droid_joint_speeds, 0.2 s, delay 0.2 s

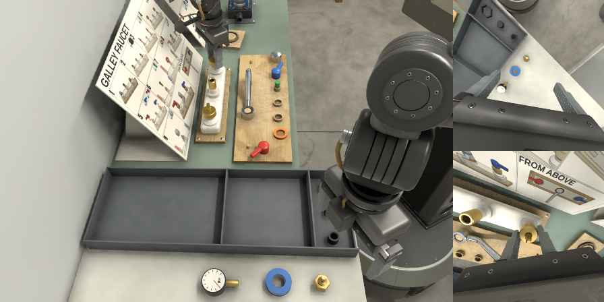R joints 97 49 -113 88 -73 5 -55, 536 -423 82, 0 0 -100, 8 -100 0, 35. L joints 111 24 -110 78 -84 21 141, 602 250 239, 0 0 -100, 0 100 0, 110. Torso joints 781. Camera 838 406 761, -22 -58 -78, -90 42 -7

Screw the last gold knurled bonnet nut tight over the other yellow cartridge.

[-0.14, 0.05, 0.23, -0.01, -0.09, -0.11, 1.45, 0.70, 0.00, -0.01, 0.00, -0.02, 0.00, 0.00, -0.01, 0.00, 0.000]
